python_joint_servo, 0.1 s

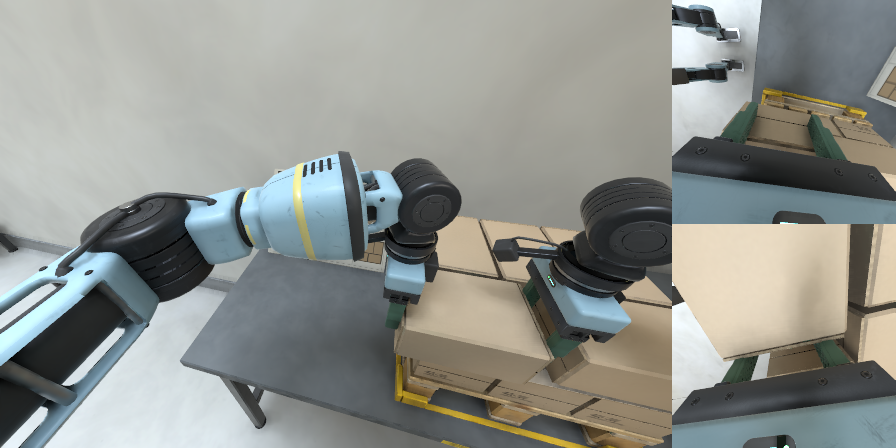R joints 124 65 -89 125 95 -95 -18, 415 -293 263, 1 -2 -100, 98 -20 2, 71. L joints 117 -2 -83 83 89 -98 163, 457 -86 261, 0 1 -100, 98 -20 -1, 71. Torso joints 397. Base. Camera 205 3 615, 80 3 -60, 4 -100 0
right.servo_j([2.164, 1.126, -1.558, 2.176, 1.652, -1.651, -0.318])
right.gripper.move(0.071)
left.servo_j([2.047, -0.028, -1.441, 1.443, 1.553, -1.708, 2.840])
left.gripper.move(0.071)
torso.move(0.397)
base.move(0.000, 0.000, 0.000)

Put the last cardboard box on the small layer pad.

right.servo_j([2.163, 1.110, -1.556, 2.155, 1.665, -1.648, -0.332])
left.servo_j([2.066, -0.078, -1.457, 1.399, 1.555, -1.678, 2.841])
left.gripper.move(0.070)
